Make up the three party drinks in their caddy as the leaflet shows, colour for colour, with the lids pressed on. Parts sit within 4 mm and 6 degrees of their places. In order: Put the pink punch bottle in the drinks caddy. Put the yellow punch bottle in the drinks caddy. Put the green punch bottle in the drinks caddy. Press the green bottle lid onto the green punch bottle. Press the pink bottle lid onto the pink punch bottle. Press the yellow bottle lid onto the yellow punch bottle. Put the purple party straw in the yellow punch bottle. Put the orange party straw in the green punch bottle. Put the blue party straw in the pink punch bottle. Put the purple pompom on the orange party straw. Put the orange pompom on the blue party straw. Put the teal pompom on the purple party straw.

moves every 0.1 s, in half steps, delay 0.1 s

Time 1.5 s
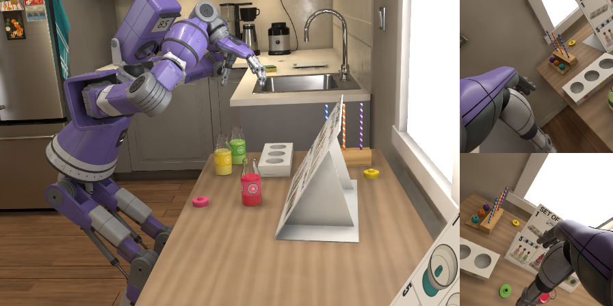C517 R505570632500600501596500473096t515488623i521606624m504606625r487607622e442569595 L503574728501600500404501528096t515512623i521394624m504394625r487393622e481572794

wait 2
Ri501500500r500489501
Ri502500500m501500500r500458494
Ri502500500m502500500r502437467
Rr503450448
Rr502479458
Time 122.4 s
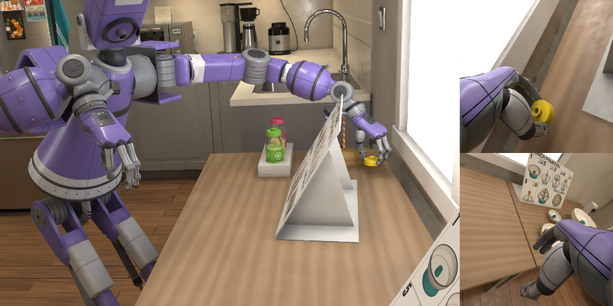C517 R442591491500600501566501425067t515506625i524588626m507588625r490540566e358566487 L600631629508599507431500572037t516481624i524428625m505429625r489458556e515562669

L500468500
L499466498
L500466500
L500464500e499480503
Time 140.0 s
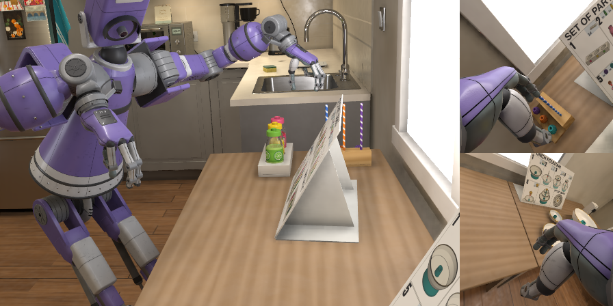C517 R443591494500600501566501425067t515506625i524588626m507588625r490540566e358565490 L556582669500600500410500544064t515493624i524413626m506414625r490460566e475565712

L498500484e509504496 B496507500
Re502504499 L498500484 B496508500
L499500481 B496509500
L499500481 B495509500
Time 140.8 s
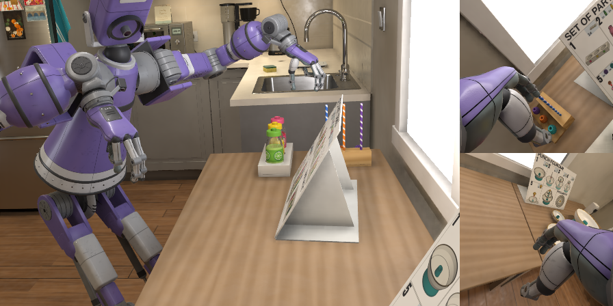C517 R443591502500600501566501425067t515506625i524588626m507588625r490540566e359565497 L556582669500600500410500544064t515493624i524413626m506414625r490460566e479564718

L497502475 B494512500
L497498471 B493512500
L496500469 B493513500
L495500472 B493513500
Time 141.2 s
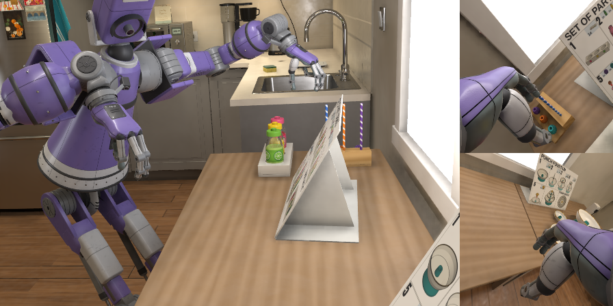C517 R444591509500600501566501425067t515506625i524588626m507588625r490540566e359565504 L556582669500600500410500544064t515493624i524413626m506414625r490460566e482563724

L497500471 B493514500
L496500469 B493514500
L496500469 B493514500
L495500465 B492515500
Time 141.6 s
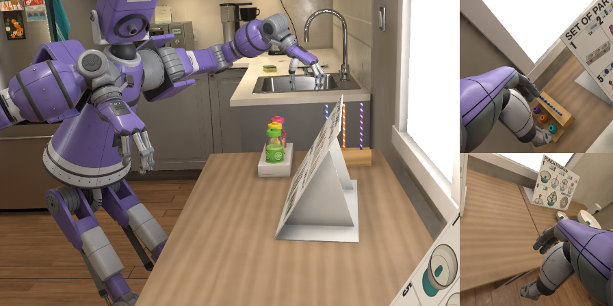C517 R445591514500600501566501425067t515506625i524588626m507588625r490540566e360565509 L556582669500600500410500544064t515493624i524413626m506414625r490460566e484562728

L496500467 B492515500
L496500467 B492515500
L496500467 B492515500
L497500465 B491516501
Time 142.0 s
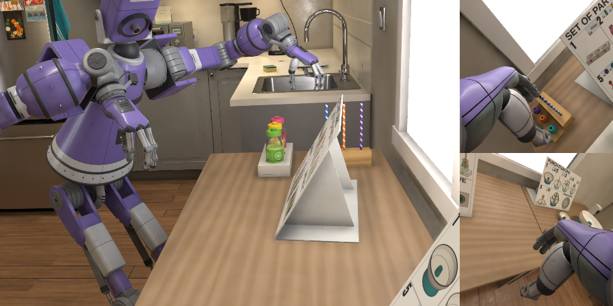C517 R446591522500600501566501425067t515506625i524588626m507588625r490540566e361565518 L556582669500600500410500544064t515493624i524413626m506414625r490460566e490559735

L497500465 B491516501
L495500465 B492515500
L494500464 B492516500
L497500465 B492516500
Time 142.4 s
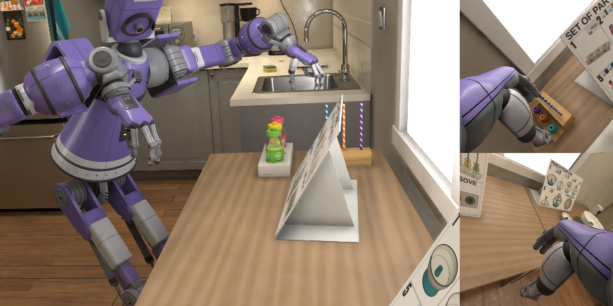C517 R447591529500600501566501425067t515506625i524588626m507588625r490540566e362565524 L556582670500600500410500544064t515493624i524413626m506414625r490460566e493558738

L497500465 B491516500
L496500467 B491516500
L494500464 B491516500
L496500463 B491516500
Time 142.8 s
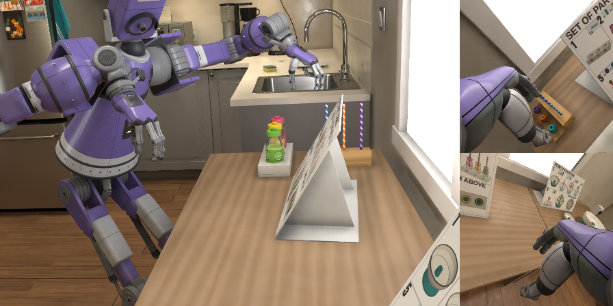C517 R448591536500600501566501425067t515506625i524588626m507588625r490540566e363565531 L556582670500600500410500544064t515493624i524413626m506414625r490460566e498556743

L497500465 B492516500
L494500464 B492516501
L495500465 B492515501
L498500467 B492515500
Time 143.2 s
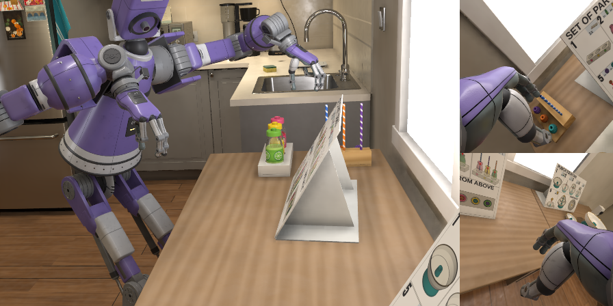C517 R449591544500600501566501425067t515506625i524588626m507588625r490540566e364565539 L556582670500600500410500544064t515493624i524413626m506414625r490460566e503553747

L496498467 B492515500
L496500467 B492515500
L496500469 B492514500
L497500471 B493514500
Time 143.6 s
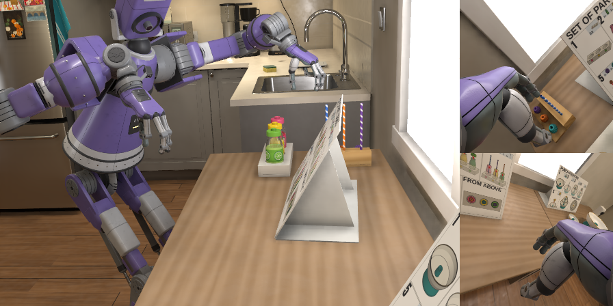C517 R450591551500600501566501425067t515506625i524588626m507588625r490540566e365565546 L556582670500600500410500544064t515493624i524413626m506414625r490460566e508552750

L496500469 B493513500
L496500469 B493513500
L498500473 B493512500
L495500472 B493513500
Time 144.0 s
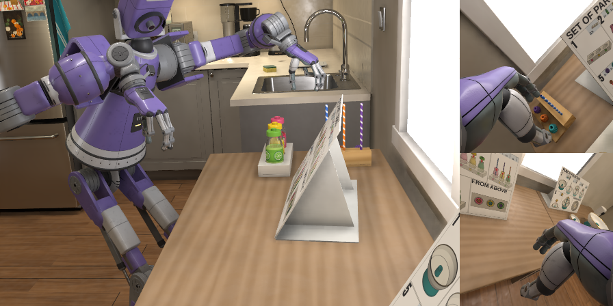C517 R451591557500600501566501425067t515506625i524588626m507588625r490540566e366565552 L556582670500600500410500544064t515493624i524413626m506414625r490460566e512550751

L497500475e512486482 B494512500
Re502506499 L497500475 B494511501
L499500475e510488481 B494510501
L496504478 B495510500
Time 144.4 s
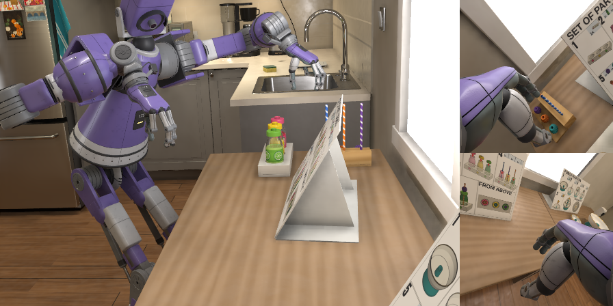C517 R452592564499600502566502425067t515506625i524588626m507588625r490540566e367566559 L556583671500600500410500544064t515493624i524413626m506414625r490460566e516548754

L496494478 B495510500
L499502481 B495509500
L500500483 B496508500
L498500484 B496507500
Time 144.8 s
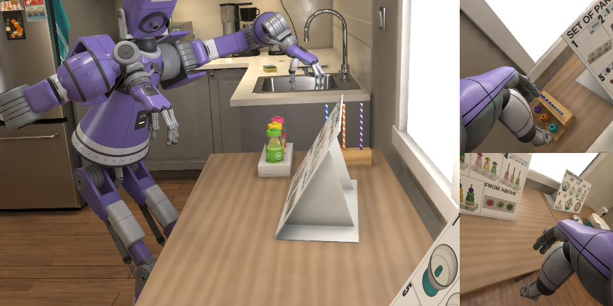C517 R452591568500600501566501425067t515506625i524588626m507588625r490540566e368566563 L556582671500600500410500544064t515493624i524413626m506414625r490460566e519546755

L498500484 B496507500
L499500486 B497506500
L497500488 B497506500
L500500489 B498505500
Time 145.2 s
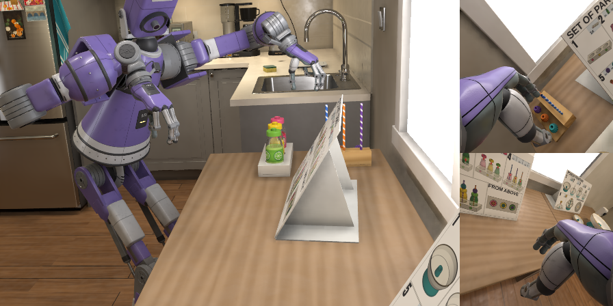C517 R453591571500600501566501425067t515506625i524588626m507588625r490540566e368566566 L556582671500600500410500544064t515493624i524413626m506414625r490460566e521545755

L498500490 B498504500
L500500494 B498503500
L500500494 B498503500
L499498496
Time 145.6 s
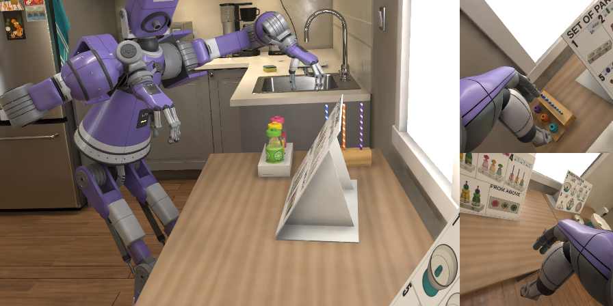C517 R453591572500600501566501425067t515506625i524588626m507588625r490540566e368566568 L556582671500600500410500544064t515493624i524413626m506414625r490460566e521545756

L499500498
hold
hold
hold
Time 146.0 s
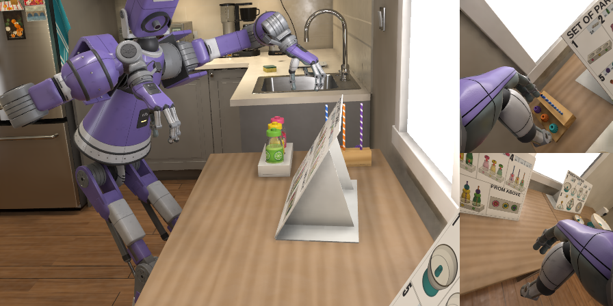C517 R453591572500600501566501425067t515506625i524588626m507588625r490540566e368566568 L556582670500600500410500544064t515493624i524413626m506414625r490460566e522545755

hold
Lt500501500i499499500m500501500
Lt501505500i498494500m499513496
Lt501512500i495487500m499530480
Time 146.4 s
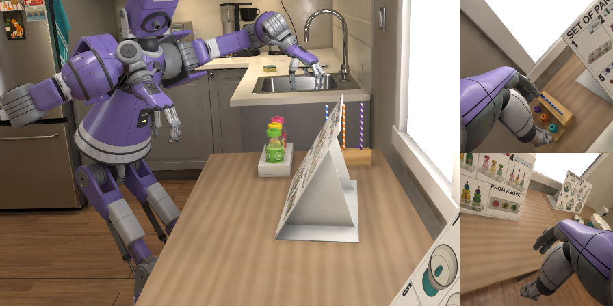C517 R453591573500600501566501425067t515506625i524588626m507588625r490540566e368566568 L556582671500600500410500544064t515494624i523412626m506418624r490460566e522545755

Lt500517499i493484498m500539458
Lt500514498i494488497m501527457
Li496494498
Lm501501490
